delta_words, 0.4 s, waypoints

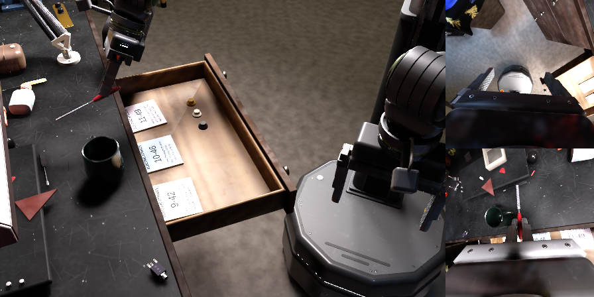R -237 580 765, -39 84 -39, -26 31 92, 9. L 220 512 410, 0 100 0, -91 0 41, 110. Camera 807, 0 70 71, 100 0 0

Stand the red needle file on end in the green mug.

R right 4 up 38 near 33 tipnear 6 cw 19 tipright 19 close 3 L right 0 tipaway 0
